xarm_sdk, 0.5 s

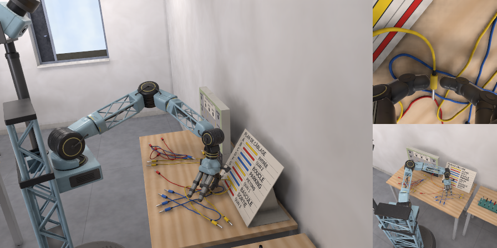R 621 -370 17, -15 -5 -99, -92 -35 16, 16, tips 0 -21 158, 30 124 157, 0 18 160, -30 125 157. Base. Camera -82 -1439 888, 45 81 -37, 86 -51 -7
arm.set_servo_cartesian([620.6, -369.7, 17.2, 170.9, 0.2, -69.4])
arm.set_gripper_position(87)
arm.move_thumb(0.0, -20.5, 157.7)
arm.move_index(30.3, 124.4, 156.8)
arm.move_middle(0.0, 18.4, 160.2)
arm.move_ring(-30.3, 124.6, 157.2)
base.move(0.0, 0.0, 0.0)

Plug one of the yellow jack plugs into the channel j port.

arm.set_servo_cartesian([620.9, -369.6, 6.1, 170.9, -0.3, -69.4])
arm.set_gripper_position(84)
arm.move_thumb(0.0, -20.5, 157.8)
arm.move_index(30.3, 124.5, 156.7)
arm.move_middle(0.0, 18.1, 160.3)
arm.move_ring(-30.3, 124.9, 157.0)
